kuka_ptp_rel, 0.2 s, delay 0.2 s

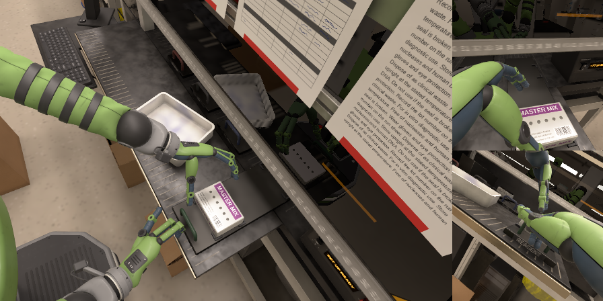R joints 13 16 -7 145 -35 -50 -8, 548 -270 1003, 51 15 -85, 81 24 53, 0, tips 73 112 91, 22 80 122, 4 84 130. L joints -46 50 -18 84 -30 7 74, 705 -227 1108, 10 -55 -83, -100 -6 -8, 118, tips 15 27 141, 23 -110 144, 6 -110 144. Torso joints 512. Camera 525 -479 1725, 36 45 -82, 85 -52 10

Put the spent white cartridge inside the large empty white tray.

L: PTP_REL {A1 0.02, A2 -0.06, A3 0.06, A4 -0.04, A5 -0.02, A6 0.11, A7 -0.01}
